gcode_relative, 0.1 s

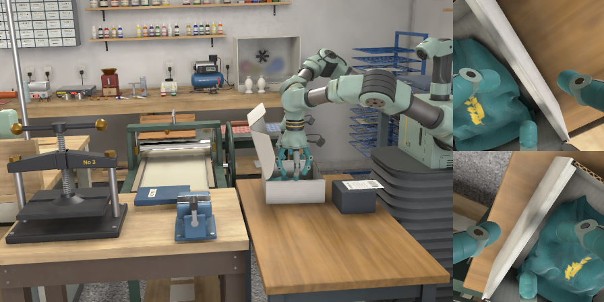R 515 -121 106, 0 0 -100, 9 100 0, 57, tips 0 -36 146, 32 18 147, -32 18 147. L 550 98 106, 0 1 -100, 8 100 0, 58, tips 0 37 146, 32 -19 146, -32 -19 147. Base. Camera 872 1628 622, -6 -96 -27, -100 7 -3

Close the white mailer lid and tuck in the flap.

T1 G91 G1 X-0.1 Y-1.3 Z5.7 A0.5 B-0.2 C0.5 S43.8
T1 M100 (thumb) 0.0 3.0 -1.0
T1 M100 (index) -5.0 -3.0 -2.0
T1 M100 (middle) 5.0 -2.0 -2.0
T2 G91 G1 X0.2 Y1.3 Z5.6 A-0.2 B-0.1 C-0.4 S51.2
T2 M100 (thumb) 0.0 -1.0 0.0
